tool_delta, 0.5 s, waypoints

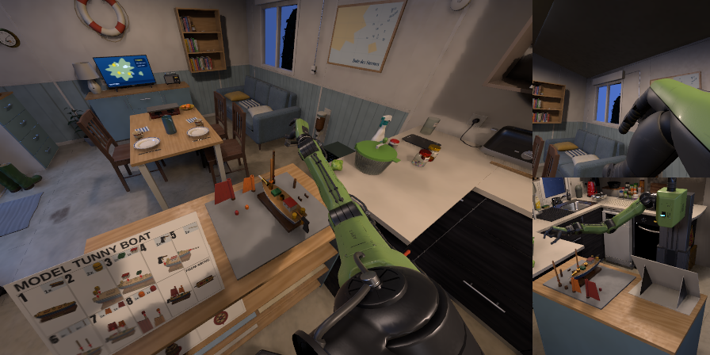R 107 367 781, -39 50 77, 32 -71 62, 26, tips 15 18 124, 15 75 125, 6 43 74, -10 40 66. Base. Head -34 40. Camera 703, 0 64 76, 100 0 0

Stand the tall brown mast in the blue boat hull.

R469432546528482557501t500501500i500500500m500500500r500500500 B500500500
